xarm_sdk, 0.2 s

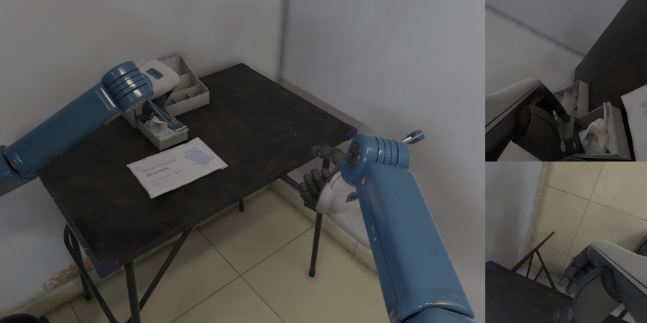R 868 41 71, 32 90 -29, 0 -31 -95, 36, tips 15 24 176, 30 84 178, 6 79 178, -17 82 173, -39 88 155. L 678 478 91, 5 54 -84, -88 -37 -29, 19, tips 22 -38 176, 22 -95 178, 9 -62 105, -14 -57 94, -30 -56 84. Camera 264 -392 683, 49 59 -64, 78 -63 2
right.set_servo_cartesian([868.0, 41.2, 71.0, -107.2, -5.6, -18.0])
right.set_gripper_position(224)
right.move_thumb(15.1, 24.5, 176.1)
right.move_index(29.9, 84.4, 177.7)
right.move_middle(5.7, 78.9, 177.7)
right.move_ring(-17.3, 81.7, 173.1)
right.move_little(-38.8, 87.8, 154.8)
left.set_servo_cartesian([677.6, 477.5, 90.9, -160.8, 27.0, -57.9])
left.set_gripper_position(119)
left.move_thumb(21.5, -37.9, 176.5)
left.move_index(22.1, -94.7, 177.6)
left.move_middle(9.1, -61.8, 105.4)
left.move_ring(-13.9, -57.4, 93.5)
left.move_little(-30.3, -55.5, 84.5)

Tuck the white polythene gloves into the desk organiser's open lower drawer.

right.set_servo_cartesian([867.9, 41.2, 71.0, -107.2, -5.7, -18.1])
right.move_middle(5.7, 79.0, 177.7)
right.move_ring(-17.3, 81.8, 173.1)
right.move_little(-38.7, 87.9, 154.8)
left.set_servo_cartesian([658.9, 474.2, 110.9, -160.5, 22.3, -62.6])
left.set_gripper_position(154)
left.move_thumb(21.1, -34.5, 176.5)
left.move_index(21.5, -97.8, 177.6)
left.move_middle(8.9, -61.2, 104.8)
left.move_ring(-13.9, -57.2, 93.2)
left.move_little(-29.8, -55.8, 83.7)
